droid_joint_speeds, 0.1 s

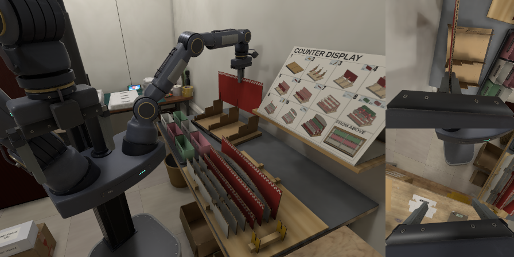R joints -9 11 15 84 -21 94 24, 408 -179 378, 0 0 -100, 0 100 0, 110. L joints 57 26 -25 45 7 88 -94, 221 739 292, 2 6 -100, -30 -95 -6, 3. Torso joints 592. Base. Camera 759 -250 585, -60 64 -47, 74 67 -4

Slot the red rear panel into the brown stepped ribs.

[0.00, 0.00, 0.00, 0.00, 0.00, 0.00, 0.00, 0.00, 0.06, 0.13, 0.03, -0.10, 0.05, 0.07, -0.01, 1.00, 0.000, 0.000, 0.000, 0.00]
